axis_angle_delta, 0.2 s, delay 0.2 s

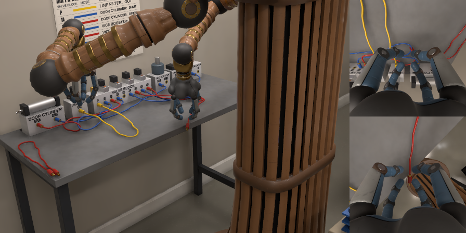R 404 -36 48, 16 -17 -97, -98 3 -17, 40, tips 0 -29 179, 30 0 179, 0 30 179, -29 0 179. L 649 307 148, 5 0 -100, -71 70 -3, 33, tips 0 26 179, 26 0 179, 0 -27 179, -27 0 179. Base. Camera -836 1109 766, 69 -60 -40, -67 -74 -4

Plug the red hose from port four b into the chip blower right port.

right position: -1.9 1.0 -2.7; rotation: -0.46 -0.39 0.80 7.6; gripper: 4.0; thumb: 0.0 0.0 0.0; index: 0.0 0.0 0.0; middle: 0.0 0.0 0.0; ring: 0.0 0.0 0.0
left position: 0.0 0.0 0.0; gripper: 3.3; thumb: 0.0 0.0 0.0; index: 0.0 0.0 0.0; middle: 0.0 0.0 0.0; ring: 0.0 0.0 0.0
